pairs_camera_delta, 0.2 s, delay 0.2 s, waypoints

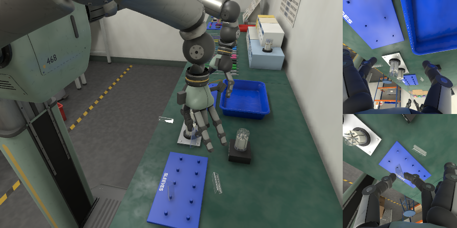R 66 45 635, 1 86 52, 55 43 -72, 15, tips 0 -17 145, 23 96 135, 0 16 147, -23 95 136. L 184 -103 933, -20 93 30, 80 33 -50, 105, tips 0 62 145, 23 -102 129, 0 -61 147, -23 -102 129. Base. Camera 568, -3 -81 -58

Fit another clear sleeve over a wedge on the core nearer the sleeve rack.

R: position x=+8 y=-30 z=+44 rotation rx=+0.0 ry=+2.8 rz=+2.7 grip=-15 thumb thumb_x=+0 thumb_y=+2 thumb_z=-1 index index_x=+0 index_y=+1 index_z=-1 middle middle_x=+0 middle_y=-4 middle_z=+0 ring ring_x=+0 ring_y=+4 ring_z=-4 | L: position x=+0 y=+0 z=+0 rotation rx=+0.1 ry=+0.0 rz=+0.0 grip=+1 thumb thumb_x=+0 thumb_y=+0 thumb_z=+0 index index_x=+0 index_y=+0 index_z=+0 middle middle_x=+0 middle_y=-1 middle_z=+0 ring ring_x=+0 ring_y=+0 ring_z=+0 | base forward=+0 left=+0 turn_left=+0.0
